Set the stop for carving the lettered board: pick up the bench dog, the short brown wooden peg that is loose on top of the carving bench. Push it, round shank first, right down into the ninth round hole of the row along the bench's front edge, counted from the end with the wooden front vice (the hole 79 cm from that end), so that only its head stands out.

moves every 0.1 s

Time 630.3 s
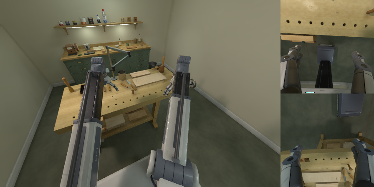C544 R564622384500600500408500460126t500425646i512574647m488574647e558571361 L436625385500600500592500540126t500575645i512426647m488426647e438572361

R500499499t500501500i500499500m500499500 L500499499
R496501502501499501500t500502500
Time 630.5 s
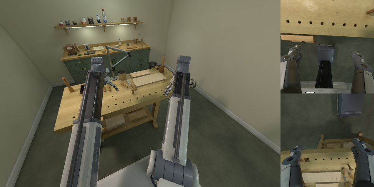C544 R564622384500600500408500460126t500426646i512573647m488573647e558571361 L436625385500600500592500540126t500575645i512426647m488426647e438572361

R489504508502497502500t500510503i500493502m500493502
R481508515503494503500t500504500i500497500m500497500
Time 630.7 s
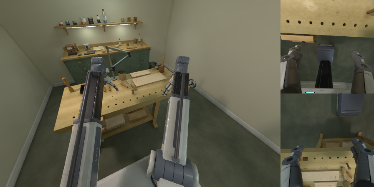C544 R561624386498600502409499458123t500430647i512570648m488570648e557572362 L436625385500600500592500540126t500575645i512426647m488426647e438572361

R476513519504493504500t500504499i500495499m500495499
R470516523504491505500t500507498i500491499m500491499
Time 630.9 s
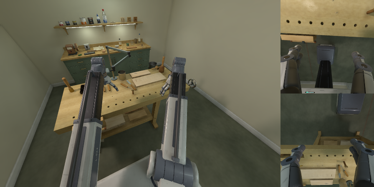C544 R556627391495600504412498453118t500432646i512567647m488567647e555574365 L436625385500600500592500540126t500575645i512426647m488426647e439572361

R467517526505491505500t500507500i500499500m500499500
R464518528506490506500t500511502i500493502m500493502
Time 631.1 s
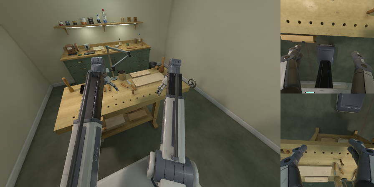C544 R549631397491599507416496447110t500438646i512565647m488565647e551578368 L436625385500600500592500540126t500575645i512426647m488426647e438572361

R464519528506490506500t500499500i500497500m500497500
R464519528506490506500t500505499i500490499m500490499
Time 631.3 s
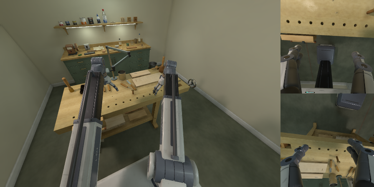C544 R541635403486599510420495440104t500439647i512560648m488560648e547581372 L436625385500600500592500540126t500575645i512426647m488426647e439572361

R464519528506490506500t500505499i500492499m500492499
R465519528506490506500t500508499i500491499m500491499
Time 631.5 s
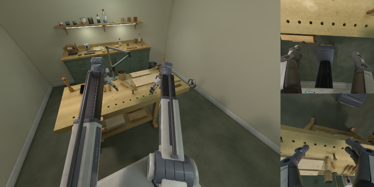C544 R533640409481597512425494434094t500444646i512555647m488555647e543585376 L436625385500600500592500540126t500575645i512426647m488426647e439572361

R465520529506490506500t500507500i500489500m500489500
R465520530506490507500t500506500i500489500m500489500
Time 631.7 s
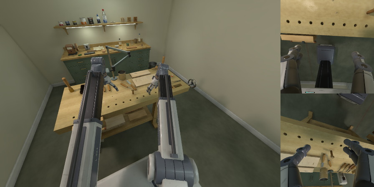C544 R526644416476596514430493429084t500447646i512549647m488549647e540589381 L436625385500600500592500540126t500575645i512426647m488426647e439572361

R465519530506490507500t500506500i500488500m500488500
R464519530506489506500t500507500i500488500m500488500
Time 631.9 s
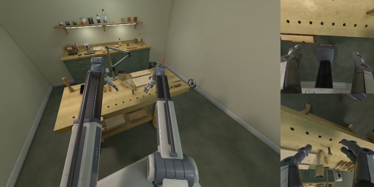C544 R518648422471594516436493424074t500451646i512542647m488542647e536594386 L436625385500600500592500540126t500575645i512426647m488426647e439572361

R464518530506489506500t500507500i500495500m500495500
R464518529506490506500t500508500i500495500m500495500
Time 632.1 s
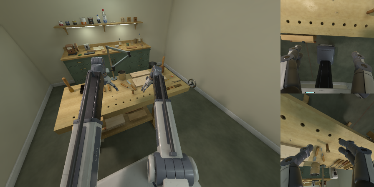C544 R511653429465592517443493418066t500455646i512538647m488538647e532598392 L436625385500600500592500540126t500575645i512426647m488426647e439572361

R466518529506490506500t500508500i500495500m500495500
R466518528507490506500t500510500
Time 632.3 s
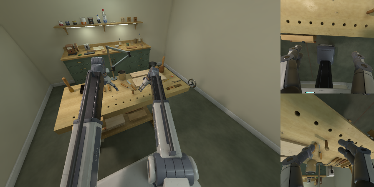C544 R503657435460590518449494414058t500460646i512535647m488535647e529603397 L436625385500600500592500540126t500575645i512426647m488426647e439572361

R467518526507491506500t500507499i500493499m500493499
R469519522506492506500t500503500i500498500m500498500
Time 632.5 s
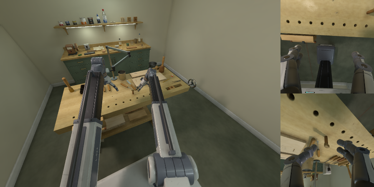C544 R496661440455588519455496411050t500465645i512532646m488532646e525607402 L436625385500600500592500540126t500575645i512426647m488426647e439572361

R473518519506492505500t500507499i500495499m500495499
R478515515505494504500t500501500i500501500m500501500
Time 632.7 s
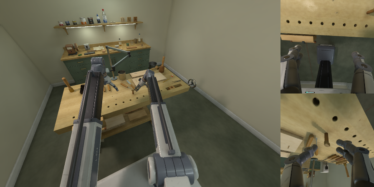C544 R491665444452585520460498408046t500467645i512531646m488531646e523612406 L436625385500600500592500540126t500575645i512426647m488426647e439572361

R483512510504496502500 L500498498
R489507505502498501500
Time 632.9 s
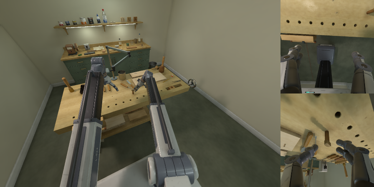C544 R487667446450584520462500407048t500467645i512532646m488532646e520615409 L436625385500600500592500540126t500575645i512426647m488426647e439572361

hold
Ri500501500m500501500
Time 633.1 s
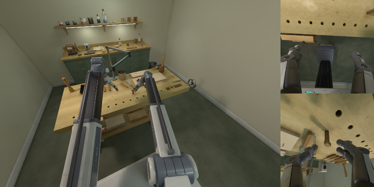C544 R487668447450584520463500407049t500466645i512532646m488532646e519616409 L436625385500600500592500540126t500575645i512426647m488426647e439572361

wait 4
R500498498
R500497498
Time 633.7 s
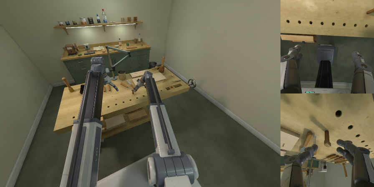C544 R487668447450584520462500407049t500466645i512533646m488533646e520616409 L436625385500600500592500540126t500575645i512426647m488426647e439572361

hold
hold
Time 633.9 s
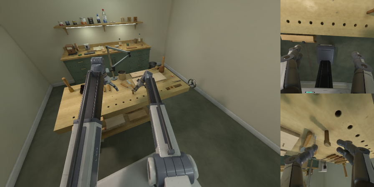C544 R487667446450584520462500407049t500466645i512533646m488533646e520616409 L436625385500600500592500540126t500575645i512426647m488426647e439572361

R499499499
R494503501500502499500
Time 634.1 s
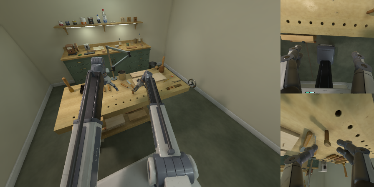C544 R487668447450584520462500407049t500466645i512533646m488533646e519616409 L436625385500600500592500540126t500575645i512426647m488426647e439572361

R488508503499503498500
R485512504499503497500t500505500i500497500m500497500
